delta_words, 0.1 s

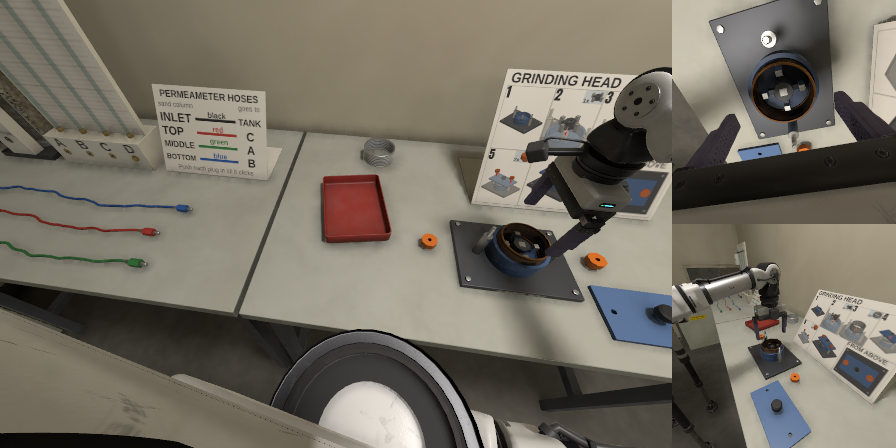R 377 366 292, 0 100 0, 15 0 99, 110. Base. Camera 490, 0 78 62, 100 0 0

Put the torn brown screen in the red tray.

R down 10 tipaway 0 B500500500
